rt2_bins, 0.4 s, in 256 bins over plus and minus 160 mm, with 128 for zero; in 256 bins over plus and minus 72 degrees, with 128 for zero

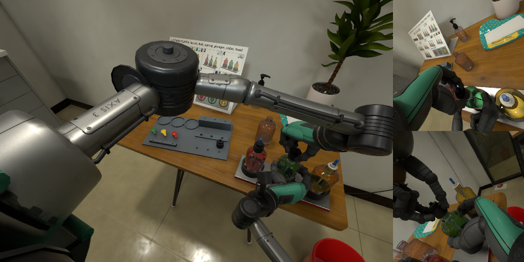R 506 -57 837, 96 11 -26, 11 -99 0, 54, tips 15 9 124, 24 78 125, 7 79 125, -10 42 56, -22 42 51. L 507 -50 905, 0 4 -100, -80 -60 -2, 21, tips 14 -26 124, 24 -64 126, 6 -60 125, -10 -43 55, -22 -42 51. Base. Head 27 39. Camera 128 39 1303, 61 35 -71, 45 -89 -5

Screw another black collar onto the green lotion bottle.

0 128 128 128 128 128 128 150 128 128 128 128 128 128 128 128 128 128 128 128 128 128 128 128 128 120 128 127 123 238 128 128 128 128 128 128 128 128 128 128 128 128 128 128 128 128 128 128 128 128
